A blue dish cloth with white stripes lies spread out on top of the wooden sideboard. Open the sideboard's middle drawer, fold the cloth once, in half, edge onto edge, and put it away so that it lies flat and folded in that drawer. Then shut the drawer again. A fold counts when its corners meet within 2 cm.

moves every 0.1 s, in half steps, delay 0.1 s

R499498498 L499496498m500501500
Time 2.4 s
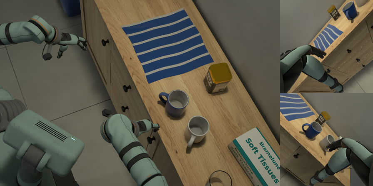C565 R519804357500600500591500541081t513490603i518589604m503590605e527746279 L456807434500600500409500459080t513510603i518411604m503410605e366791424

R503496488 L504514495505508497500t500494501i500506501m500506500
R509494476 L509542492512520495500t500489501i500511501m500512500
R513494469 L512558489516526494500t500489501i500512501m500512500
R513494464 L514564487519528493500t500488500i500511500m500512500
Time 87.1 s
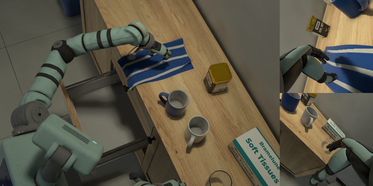C565 R541813311500600500591500541081t513490603i518589604m503590605e535776228 L540835450508597523402503519040t513487604i518434605m504434605e445818440

L540500512524536503500t500495500i500510500m500505500
L550502515530542503500t500495500i500505500m500505500
L552500515532544503500t500496500i500504500m500504500
L550500515532544503500t500496500
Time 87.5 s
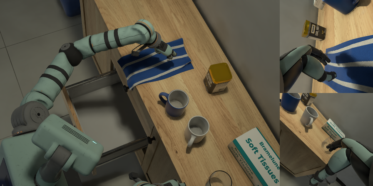C565 R540813311500600500591500541081t513490603i518589604m503590605e535776228 L547836453513593535409497541027t513482604i518443605m504440605e454819437

L550500515532544503500t500499500i500499500m500501500
L549500517533544501500t501494499i500504499m500502499
L547502516531542501500t500498500i500501500m500501500
L547510512527536502500t500495499i500503499
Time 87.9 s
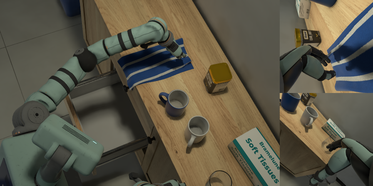C565 R540813311500600500591500541081t513490603i518589604m503590605e535776228 L559836458525583550428482567022t513478604i518444605m504444605e468816431

L543516504522528502500t501490497i500506498m500504499
L531522495515516500500t500501500i500499500m500500501
L522526488506506500500i500497501m500499500
L515520486t499506502
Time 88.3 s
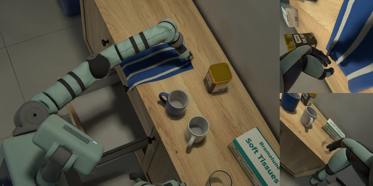C565 R541813311500600500591500541081t513490603i518589604m503590605e535776228 L570840459535575555444470577011t514471603i518449604m504446605e479812422

L510510480m500499500
L507506477
L505504476
L505502476
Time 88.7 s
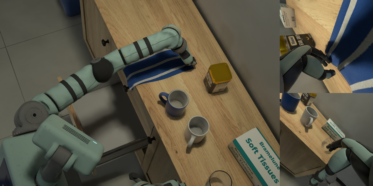C565 R540813311500600500591500541081t513490603i518589604m503590605e535776228 L573844456536575556444469577020t513477605i518445605m504444605e482812419

L504500478
L500502485
L496502493
L495500496
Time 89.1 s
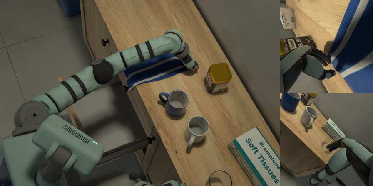C565 R540813311500600500591500541081t513490603i518589604m503590605e535776228 L575845452535575556444469577020t513477605i518445605m504444605e482814418

hold
hold
L494500498
L494502498
L494502498
